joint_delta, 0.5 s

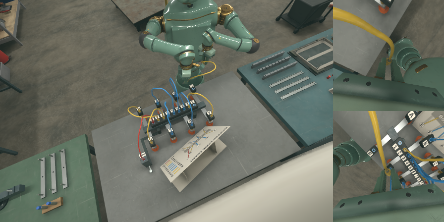R joints 117 14 -98 69 149 -119 10, 541 -82 303, -1 -4 -100, 99 -11 0, 15. L joints 84 27 -70 134 138 -134 103, 315 77 205, 5 -5 -100, -77 -63 0, 15. Torso joints 347. Base. Camera 1184 -133 1087, -49 -9 -87, 5 99 -13

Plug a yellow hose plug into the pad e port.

R493614511695412668648485 L414469607412424457331485 T501 B500500500
